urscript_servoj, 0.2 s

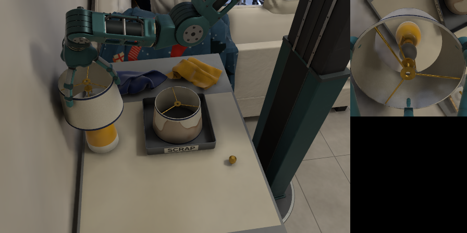R joints -1 39 67 -37 -90 -117, 611 -61 287, 0 0 -100, -37 93 0, 148, tips 0 -88 149, 75 44 150, -77 45 149. Torso joints 844. Base. Camera 544 673 921, -18 -64 -75, -96 27 0
servoj([-0.0102, 0.6864, 1.1749, -0.6428, -1.5647, -2.0345])
rq_move(0)
set_thumb([0.000, -0.088, 0.149])
set_index([0.075, 0.044, 0.150])
set_middle([-0.077, 0.045, 0.149])
set_torso([0.844])
set_base([0.000, 0.000, 0.0000])

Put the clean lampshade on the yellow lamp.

servoj([-0.0086, 0.6826, 1.1625, -0.6428, -1.5504, -2.0259])
rq_move(5)
set_thumb([0.000, -0.080, 0.152])
set_index([0.070, 0.035, 0.153])
set_middle([-0.071, 0.035, 0.153])
set_base([0.000, 0.000, 0.0001])
